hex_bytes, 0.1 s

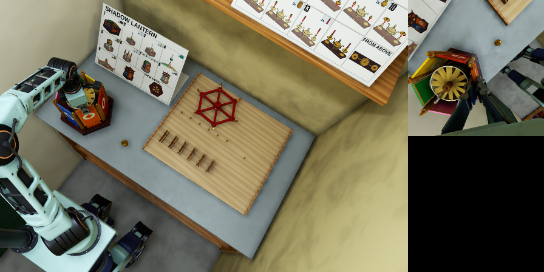R -338 1133 501, 0 100 -1, 46 -1 -89, 4. Base. Camera 1321, 11 93 34, 99 -12 0

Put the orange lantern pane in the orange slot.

8017F981D800800800FFF800800800
